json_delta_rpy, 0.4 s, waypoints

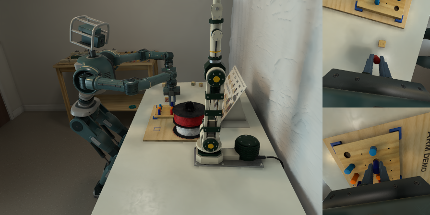R 569 -103 67, 0 -1 -100, 100 1 0, 17. L 532 149 123, 1 -34 -94, -100 0 -1, 16. Base. Camera 692 -1630 786, -12 89 -44, 99 10 -6

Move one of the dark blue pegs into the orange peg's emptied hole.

{"right": {"position": {"x": 0.3, "y": 1.7, "z": -9.7}, "rotation": {"roll": -0.2, "pitch": -0.4, "yaw": 0.1}, "grip": 0.00}, "left": {"rotation": {"roll": 0.0, "pitch": -0.2, "yaw": -0.1}, "grip": 0.00}, "base": {"forward": 0.0, "left": 0.2, "turn_left": 0.0}}
